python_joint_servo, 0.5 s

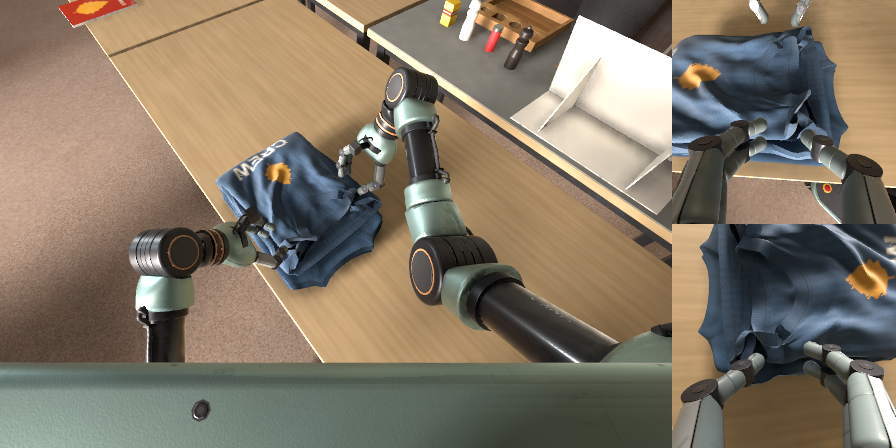R joints 38 -13 68 14 -109 -28, 569 -42 901, -12 38 -92, 77 62 16, 42, tips 0 -30 145, 12 29 146, -12 29 146. L joints -17 -2 133 26 -86 41, 410 128 905, 46 -46 -76, -78 -62 -10, 36, tips 0 27 145, 12 -26 147, -12 -27 147. Torso joints 737. Base. Head 0 60. Camera 119 1 1481, 50 0 -87, 0 -100 0
right.servo_j([0.657, -0.229, 1.187, 0.241, -1.910, -0.490])
right.gripper.move(0.042)
right.move_thumb(0.000, -0.030, 0.145)
right.move_index(0.012, 0.029, 0.146)
right.move_middle(-0.012, 0.029, 0.146)
left.servo_j([-0.303, -0.027, 2.330, 0.457, -1.495, 0.717])
left.gripper.move(0.036)
left.move_thumb(0.000, 0.027, 0.145)
left.move_index(0.012, -0.026, 0.147)
left.move_middle(-0.012, -0.027, 0.147)
torso.move(0.737)
base.move(0.000, 0.000, 0.000)
head.move(0.000, 1.050)

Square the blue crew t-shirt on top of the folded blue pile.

right.servo_j([0.699, -0.245, 1.033, 0.186, -1.869, -0.480])
right.move_thumb(0.000, -0.031, 0.145)
right.move_index(0.012, 0.030, 0.146)
left.servo_j([-0.255, -0.114, 2.225, 0.383, -1.519, 0.669])
left.gripper.move(0.037)
left.move_thumb(0.000, 0.027, 0.146)
left.move_index(0.012, -0.027, 0.147)
head.move(0.000, 1.049)
